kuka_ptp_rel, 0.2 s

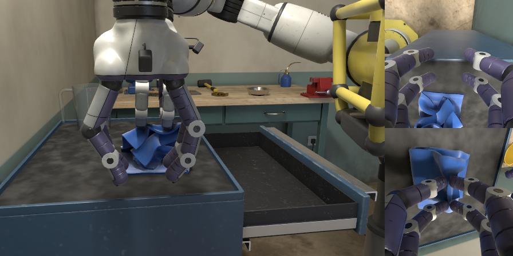R joints 112 6 -95 85 118 -73 -32, 621 176 1061, -4 30 -95, -31 90 29, 3, tips 29 -15 233, 29 13 233, -29 14 233, -29 -13 233. L joints 135 54 -123 116 -66 85 71, 574 398 1037, 0 0 -100, 95 32 0, 60, tips 29 43 235, 29 -43 235, -29 -43 234, -29 43 235. Torso joints 571. Camera 404 945 1242, 16 -96 -24, -99 -16 0

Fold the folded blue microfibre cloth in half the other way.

R: PTP_REL {A1 -1.37, A2 1.45, A3 1.22, A4 -0.56, A5 1.46, A6 -0.49, A7 -1.91}
R: GRIP(0.0)
R: SET_thumb({thumb_x 0.0, thumb_y -1.1, thumb_z 0.9})
L: GRIP(60.0)
